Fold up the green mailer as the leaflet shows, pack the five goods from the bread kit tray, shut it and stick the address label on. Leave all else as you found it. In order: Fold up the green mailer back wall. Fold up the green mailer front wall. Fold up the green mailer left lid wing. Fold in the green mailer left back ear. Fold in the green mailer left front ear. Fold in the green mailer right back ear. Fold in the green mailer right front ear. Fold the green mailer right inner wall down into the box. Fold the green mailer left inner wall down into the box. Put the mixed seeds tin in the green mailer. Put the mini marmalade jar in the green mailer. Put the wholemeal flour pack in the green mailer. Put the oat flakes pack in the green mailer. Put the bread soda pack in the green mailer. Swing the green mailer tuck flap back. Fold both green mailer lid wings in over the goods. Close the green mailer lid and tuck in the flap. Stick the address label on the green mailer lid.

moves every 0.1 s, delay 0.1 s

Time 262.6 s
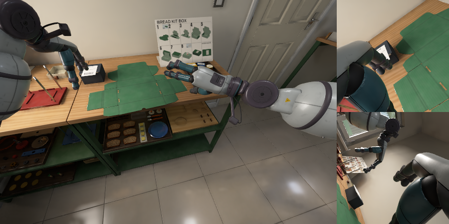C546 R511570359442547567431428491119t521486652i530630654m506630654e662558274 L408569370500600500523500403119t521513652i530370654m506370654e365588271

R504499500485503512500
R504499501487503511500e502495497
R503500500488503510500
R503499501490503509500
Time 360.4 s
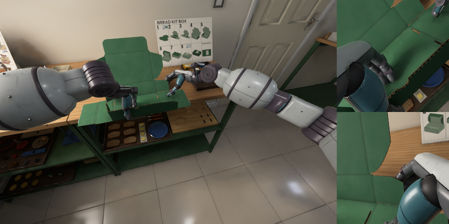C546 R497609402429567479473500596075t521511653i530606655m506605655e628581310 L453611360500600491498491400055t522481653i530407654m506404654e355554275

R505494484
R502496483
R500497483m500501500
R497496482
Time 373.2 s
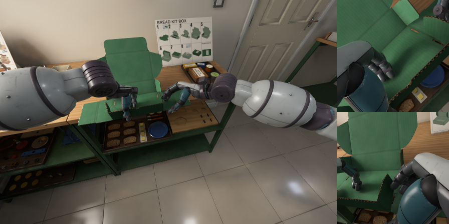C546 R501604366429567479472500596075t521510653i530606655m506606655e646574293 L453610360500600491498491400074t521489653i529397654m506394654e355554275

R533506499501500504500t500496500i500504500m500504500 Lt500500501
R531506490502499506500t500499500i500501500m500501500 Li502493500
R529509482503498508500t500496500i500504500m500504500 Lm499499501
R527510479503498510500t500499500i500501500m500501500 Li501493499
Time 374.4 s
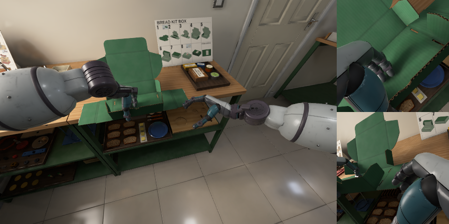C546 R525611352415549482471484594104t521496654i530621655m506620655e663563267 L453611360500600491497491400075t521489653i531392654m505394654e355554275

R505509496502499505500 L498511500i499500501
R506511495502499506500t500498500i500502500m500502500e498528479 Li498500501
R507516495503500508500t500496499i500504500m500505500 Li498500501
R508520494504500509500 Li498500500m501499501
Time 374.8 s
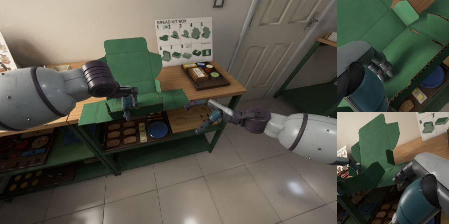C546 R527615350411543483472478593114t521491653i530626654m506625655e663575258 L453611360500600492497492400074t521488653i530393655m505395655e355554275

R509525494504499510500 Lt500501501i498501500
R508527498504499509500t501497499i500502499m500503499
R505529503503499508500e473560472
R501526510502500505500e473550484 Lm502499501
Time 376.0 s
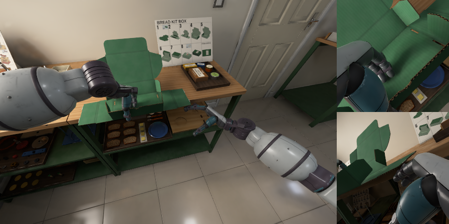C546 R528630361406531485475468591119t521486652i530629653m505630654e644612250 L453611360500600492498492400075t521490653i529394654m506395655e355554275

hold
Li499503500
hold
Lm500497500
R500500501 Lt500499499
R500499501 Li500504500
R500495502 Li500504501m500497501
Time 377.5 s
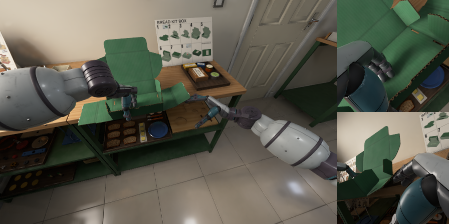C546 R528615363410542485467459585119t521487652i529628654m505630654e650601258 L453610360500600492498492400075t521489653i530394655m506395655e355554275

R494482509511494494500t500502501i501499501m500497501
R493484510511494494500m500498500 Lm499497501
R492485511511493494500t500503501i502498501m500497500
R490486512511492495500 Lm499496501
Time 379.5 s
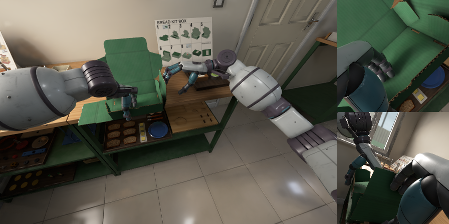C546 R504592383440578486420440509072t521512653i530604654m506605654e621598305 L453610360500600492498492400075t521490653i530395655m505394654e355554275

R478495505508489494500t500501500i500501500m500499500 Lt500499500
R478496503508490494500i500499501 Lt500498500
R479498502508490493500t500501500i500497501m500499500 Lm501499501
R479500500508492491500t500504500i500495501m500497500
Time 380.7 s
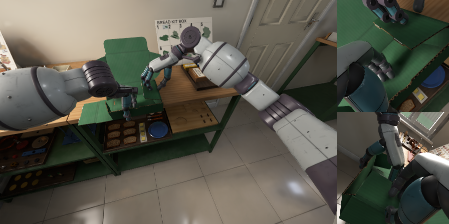C546 R482593382479598495405479476024t523541650i529582652m506588652e598583329 L453611360499600491498491400073t522489653i529399654m506393654e355554275

R497509500501500496500i501514504m500504503 Lm500501501
Rt499493501i500515503m500504502 Li500499500
Ri500516503m500504502 Li500497500
Ri500517503m500505502 Li501496501m501502502
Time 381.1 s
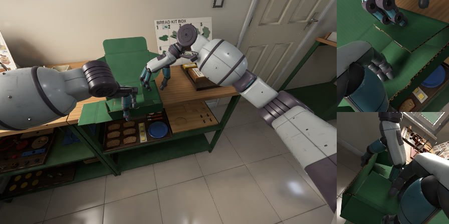C546 R482593383482598496405481476043t521524653i530585653m506590654e597582330 L452611360499600491498491400073t521489653i529399654m506393654e354554275

Ri500518502
Ri501519502m500505502 L499512500i501495501
Ri501518502 L499512500i501494500
Ri501515501 Lt500501500m500503501
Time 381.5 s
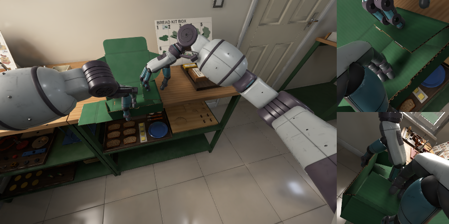C546 R482593383482598496405481476048t521524653i530592655m506591655e597582330 L452611360499600492498491400073t521489653i530399655m506393655e354554275

Ri500512501m500505501 Li501493500
Li500494500
R497510501i500507500 Li500493500m500504501
Ri500506500
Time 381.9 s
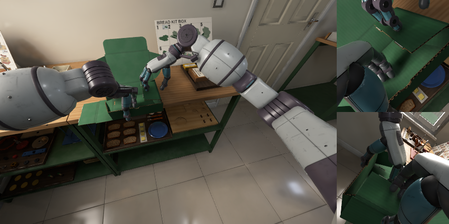C546 R482593382481598496405481476051t521524653i530598655m506593654e597582330 L452611360499600492498492400075t521490653i530396655m506393654e354554275

R498509502i500505500m499504501
R499508502i500503501 Li501493500
R500507502i500502501
R502506502i500501501 Lm501505501
R503505502i500499500m500502501 Li500494500
R503504502i500497500
R503503502i500495500m500500501 Lm500505501
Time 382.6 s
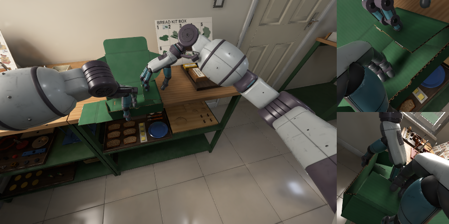C546 R483592382482598496405481476054t521524653i530600656m505596655e598582330 L453611360499600492498492400075t522490653i530395655m506393655e355554275

R503503502i500494499m500498500 Lt500499500
R503503502i500495499 Lm500505501
Rm501495499
Lm500506501
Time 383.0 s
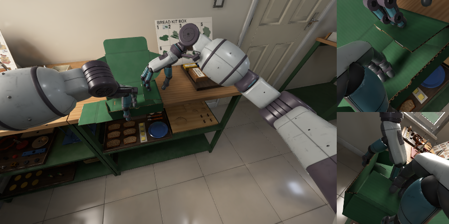C546 R484592382482598496405482476050t521524653i530593655m505596655e599582329 L453610360499600492498492400075t522490653i530395655m506394655e355554275

Rm501495500
hold
Ri500499500
hold
Ri500499500m500498499 Lt499499500i499495500
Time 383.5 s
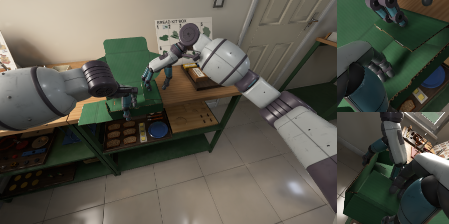C546 R484592382483598496405482476048t521524653i530592655m506592655e599582329 L453611360499600492498492400075t522490653i530394655m506394655e355554275

Lm501506500
Ri500499500
Rm500501500
Rm500502500 Lm500501500
Lt501500500m500499500
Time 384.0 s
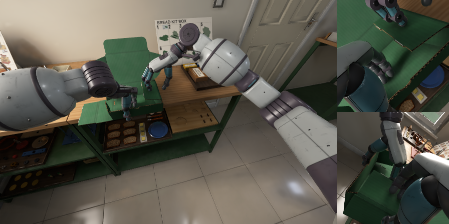C546 R484592383483598496405482476048t521524653i530592655m506591654e599582329 L453611360500600492497492400073t521489653i529392654m506400655e355554275

Ri500498500 L498512499t501503500i501495500m500495500
L498511498t501504500i501494500m500492500
L498511497t500502500i501496500m500493500
L498511496t500504500i501493500m499490500
L498510495t500502500i501496501m499493501
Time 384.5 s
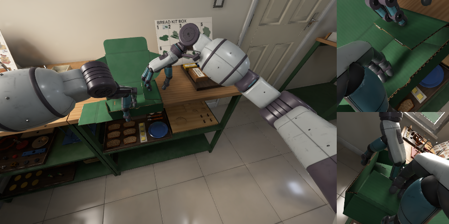C546 R484592382483598496405482476048t521524653i530592655m506592654e599582329 L453611359500600491498492400079t522492653i530390654m507395654e354554274

L498509494t500505500i501494501m499489501
L498506494t500502500i501498501m499493501
L498501495t500505500i501497500m499491500
L499493498t500507500i501495499m499489500
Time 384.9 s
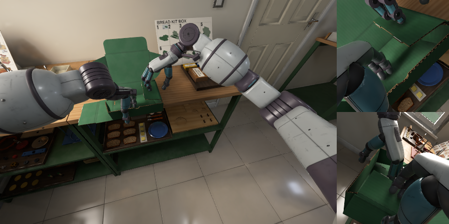C546 R484592382483598496405482476048t521524653i530592655m506592654e599582329 L453610356500600491498491400091t521496653i530383655m506386654e353554273

L499484500t500509500i500494499m498487500
L500474502t500503500i499500500m500497500e501484504
L500467501t500501500i499502500m500503500
L499463501t500498500i499504500m501504500
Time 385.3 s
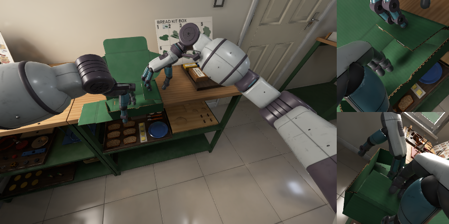C546 R484593382483598496405482476048t521524653i530592655m506592654e599581329 L452603356500599488498488401106t521503653i530379654m505375654e354549274

L498463501499501500500i500502500m500505500
L494467503500504500500t500494501i500504501m500502500e496482498
Ri500498499 L487474507501508500500t500499500i500502500m500501500
L480482510501513499500t500497500i500505500m500503500
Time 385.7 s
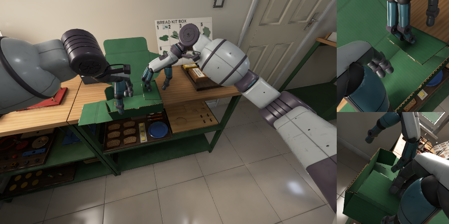C546 R484592382483598496405482476048t521524653i530592655m506592654e599582329 L451588356499599488494488401098t521500654i530383655m506381654e352542273

L475487514502516498500t500498499m500505500
L472491515503518498500t500497500i500505500
L472492515503518499500t500496500m500505500
L472492515503518499500t500495500i500505500m500505500
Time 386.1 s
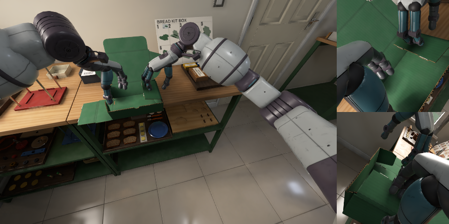C546 R484592382483598496405482476048t521524653i530591654m506592654e599581329 L441583362498600492472492404090t522497653i530388655m506385654e348542265

Ri500499501 L474492515502518498500m500505500e493499487
Rm499500501 L477495514502519498500t500496500i500505500m500505500
L481497513502519498500t500496500i500503500m500505500
L486501512501519499500t500496500i500503500m500505500
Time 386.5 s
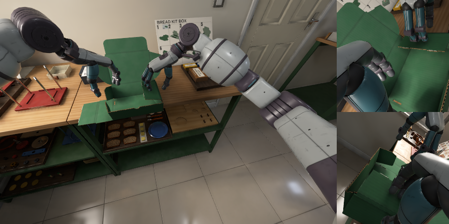C546 R484593382483598496405482476048t521524653i530591655m506592655e599582329 L431581368498600496448495415080t522492653i530394655m506391654e345543262

Ri500499500 L490501511501518499500i500502500m500501500
Rm501500499 L493503510500518499500t500490500i500508500m500503500
L493503510500518499500t500499500i500502500
L493503511500519500500m500501500e507503512
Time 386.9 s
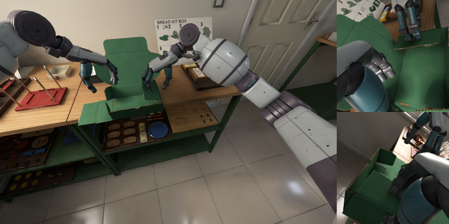C546 R484593382483598496405482476048t521524653i530592655m506592654e599582329 L427581372499600497428497431068t522485653i530399655m506395654e347546265

L493504512500519500500t500495500i500503500m500503500
Rm500500501 L492503512500519499500t500499500i500501500m500501500
Ri500499500 L493503512500518499500t500497500i500502500m500504500
L492503512500518499500t500495500i500504500m500503500
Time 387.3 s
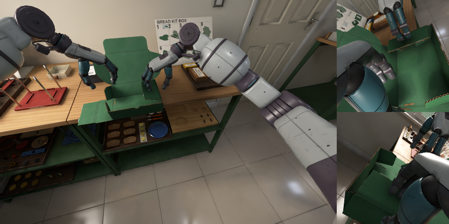C546 R484592382483598496405482476048t521524653i530592655m506592654e599581329 L424581376500600498412499452064t522484653i530400655m506397654e351547270

L493503512500519500500t499500500i500501500m500501500
L493502511500519500500t500498500i500502500m500503500
L493502510500518500500t500498500i500502500m500502500e515499519
Rm499500499 L493502509500516500500t501492499i500506499m500504499
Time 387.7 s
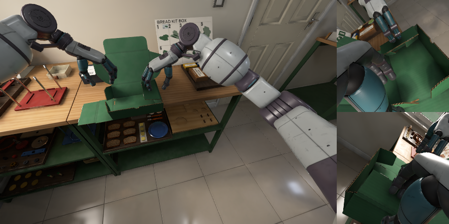C546 R484592382483598496405482476048t521524653i530592655m506592655e599581329 L422582380500600498403500477060t521482653i530402655m506400654e357549278

Ri500499499 L494502508500514500500t500499500i500501500m500502500
L496502506500511500500m500502500
L498501504500506500500
L500500502500503500500
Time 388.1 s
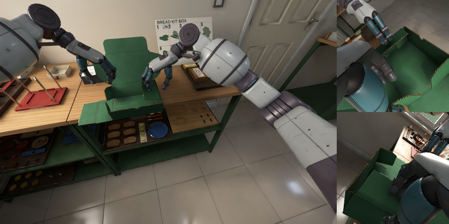C546 R484593382483598496405482476048t521524653i530592654m505592654e599582329 L419583383501600499400501495055t522479653i530404655m506403654e361549283

hold
hold
L500501500
Ri500498501 L500504500t500499500
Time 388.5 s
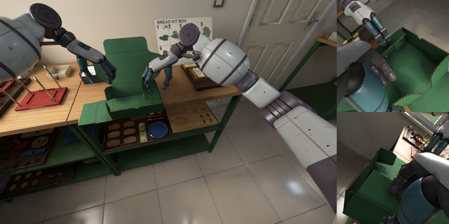C546 R484593382483598496405482476048t521524653i530592654m505592654e599582329 L420583383501600499400501496056t521480653i530404655m506403654e361549283

L501509500m500501500
L502515499500500501500i500502500
L502521500t500498500e498506497
L502526500501500501500t500493499i500505499m500502500
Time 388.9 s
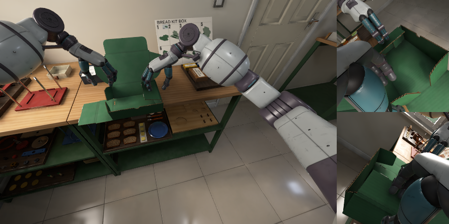C546 R484592382483598496405482476048t521524653i530592655m505592654e599581329 L420588383500600499400500496054t522479653i530405655m506404654e361551283

L501525500t500497500i500502500m500503500
L501522500t500496500i500504500m500505500
L500517500t500497500i500504500m500505500
L500515501t500495500i500506500m500506500
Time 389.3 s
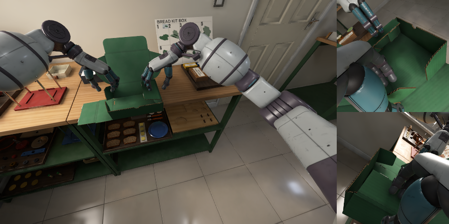C546 R484592382483598496405482476048t521524653i530592655m505592654e599581329 L421597383499600500400499496044t522474653i530410654m506409654e361554282

L500511501
L501508501t500497500i500504500m500505500
Ri499498499 Lt500497500i500504500m500505500
Lt500497500i500504500
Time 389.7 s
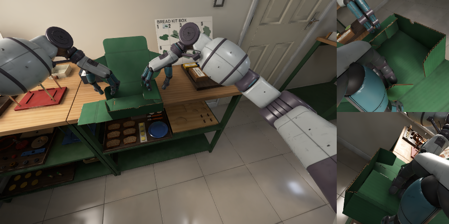C546 R484592382483598496405482476048t521524653i530592655m505592654e599581329 L421600383499600500400499496034t522470653i530415654m506415654e361556282

Lt500495500i500504500m500505500
L499501500i500504500m500505500
Ri500499500 Lt499496500i500504500
Lt499496500i500504500m500504500
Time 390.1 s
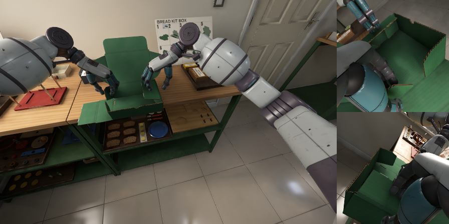C546 R484592382483598496405482476048t521524653i529591654m505592654e599581329 L421600383499600500400499496025t522466653i529420654m506420654e361556282

Lt500496500i500503500
Lm500501500
Ri501500500 Lt501490497i500507498m500504499
Lt500499500i500501500m500501500
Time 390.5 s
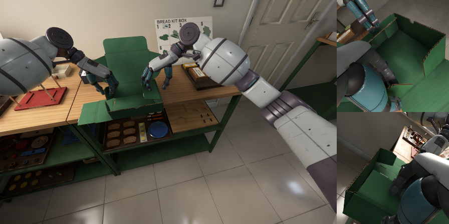C546 R484592382483598496405482476048t521524653i530591654m505592654e599581329 L421600383499600500400499496016t522460653i529424654m506423654e361556282

Lt500495499i500503500m500502500
Lt499504501i500497501
Lt500499501i500502501m500504501
Ri500500501 Lt500498501i500503500m500504500
Lm500503500
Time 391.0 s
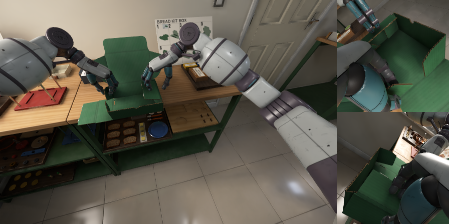C546 R484592382483598496405482476048t521524653i530592654m505592654e599581329 L421600383499600500400499496012t521459653i529425655m506427655e361556281

Lt501491498i500506498m500503499
Lt500499500i500501500m500501500
Lt499497500i500503500m500505500
Lt499503501m500500501
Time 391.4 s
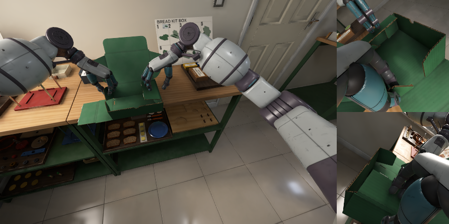C546 R484592382483598496405482476048t521524653i530592655m505592654e599581329 L421600383499600500400499496004t522454653i529430654m506429654e361556281

Li500504500m500499500
Li500504500
Li500504500
Ri499499499 Lt501489497i500504498m500505498
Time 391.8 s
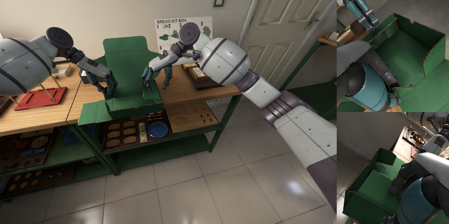C546 R484592382483598496405482476048t521524653i530592655m505592654e599581329 L421600383499600500400499496004t521456654i529433654m506429655e361556281

Lt502478492i500510495m500509496
L500501500501499500500t503471489i500514493m501511496
Ri500499500 L501500498503499501500
L501501497504499502500t503475490i499515493
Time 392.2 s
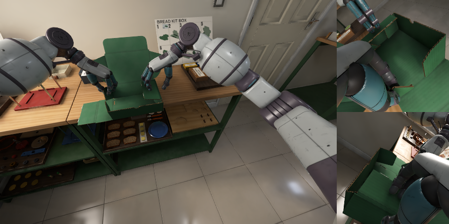C546 R484592382483598496405482476048t521524653i529592654m505592654e599581329 L421600383499600500400499496000t521452652i530434654m506432654e361556281

L502502495506499502500m500509496e490498488
L502502494508499502500
L502503493509499502500
L503504494509498502500
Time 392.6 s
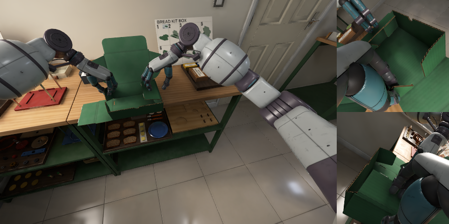C546 R484592382483598496405482476048t521524653i530592654m505592654e599581329 L421601381496599510400497494000t521452653i530434653m506432654e356557275

L503504494509498502500
L504504495509498502500
L503505495510498502500
L503505495510498501500
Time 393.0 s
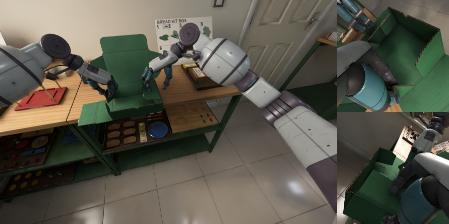C546 R484592382483598496405482476048t521524653i529592654m505592654e599581329 L422602380493598520401495491000t522452653i530434653m506433654e353557270

L502506494510498501500
L502505494509499502500
L502506495509499502500e491500484
Ri501500501 L503506496509499501500
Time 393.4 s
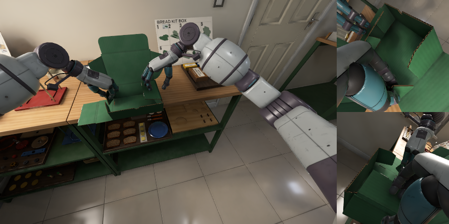C546 R484592382482598496405482476048t521524653i529591654m505592654e599581329 L423603378490594533401494487000t521452652i530434653m506433654e348559263

L502506496509498501500
Ri501501501 L502507496509499502500
L501506496508499502500
L501506497506500501500
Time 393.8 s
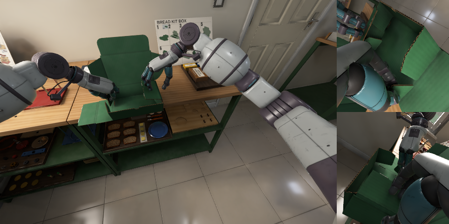C546 R484592383482598496405482476047t521524653i530590655m505592654e599581329 L424604376487588546401493485000t521451652i530434653m506433654e345560256

Ri501504500 L500505498
L500503499502500500500
Ri500505501
Ri500506501
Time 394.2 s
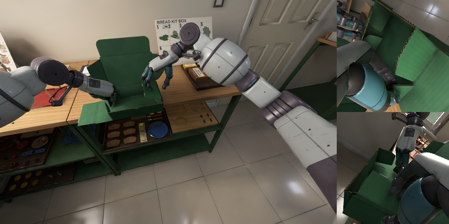C546 R484592383482598496405482476046t521524653i530589654m505592654e599581329 L424605376487586550401494484000t521451652i530434653m506433654e344560254

hold
Ri500507501
hold
Ri500507501
Ri500508501
hold
Ri500509501
hold
L499503501
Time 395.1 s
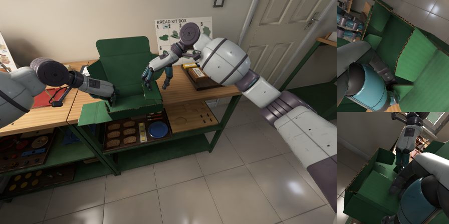C546 R485592383483598496405482476048t521524653i530592654m505592654e599581329 L424605376487585550402494484000t521451652i530434653m506433654e344561254

L499504501
Ri500507501
L500505501
hold
Lt503476490m501508495
hold
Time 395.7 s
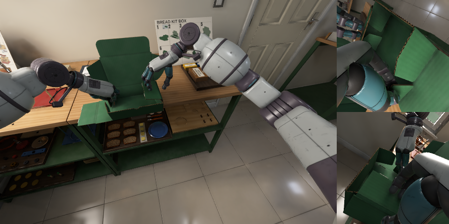C546 R485592383482598496405482476048t521524653i530593655m505592654e599581329 L424605376486585550402494484000t521451652i530434653m506433654e344561254

hold
hold
L499505501
R498506500500500499500t500501500i500501500
R497508499t501505500i500497500m501499500
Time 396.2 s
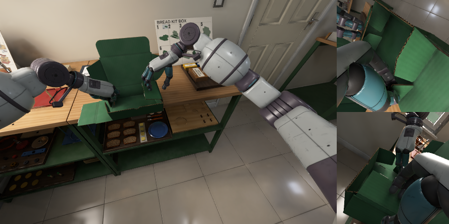C546 R484592383483598496405482476048t521524653i530593655m505592654e599581329 L424605376487585550402494484000t521451652i530434654m506433653e344561254

R497510499500500498500t501508499i500495499m501498500
R497512500t500499500i500500501m500500501
R498513501501500497500i501502501 L500505502
R498515501501500497500t500496501i501502501m500501501
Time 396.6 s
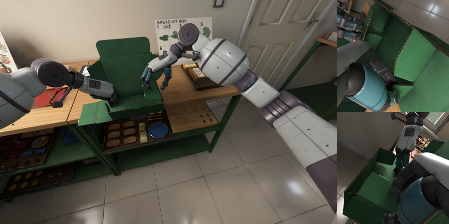C546 R484593383483598496404483476043t521526653i529589654m506590654e598582330 L424606376487585550402494484000t521451652i530434654m506433653e344561255

R497517501501500496500i501503501m500501501 L499506502
R496519500501500495500 L499506502
R496521500501500494500t500501500i500503501
R496523500501500493500
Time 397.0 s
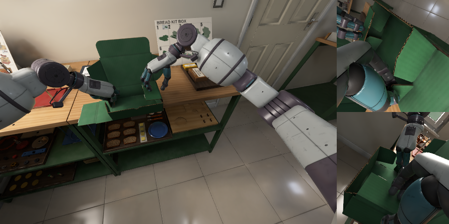C546 R483593383485599497404485476043t522525653i530587653m506588654e597581330 L424606376486585550402494484000t521451652i530434654m506433653e344561255

R500502503499500501500i500505502
hold
Ri501507502m499504502
R499504500501500498500 L499505502
